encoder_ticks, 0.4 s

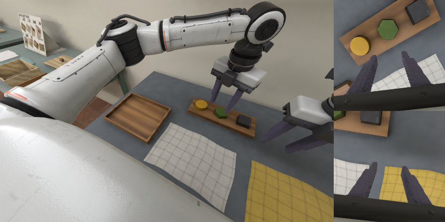R joints 89 46 -75 113 90 -101 67, 432 -191 117, 9 -1 -100, -1 -100 0, 55. L joints 96 10 -83 79 90 -96 46, 503 1 129, 8 -3 -100, -38 -92 -1, 55. Torso joints 333. Base. Camera 137 37 447, 56 31 -76, 48 -88 0
3056,2573,1190,3334,3070,896,2811,55,3137,2165,1099,2943,3075,961,2573,55,333,0,0,2048

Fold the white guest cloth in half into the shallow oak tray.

3056,2572,1190,3334,3069,896,2811,55,3134,2184,1109,2969,3093,944,2541,55,333,0,0,2048
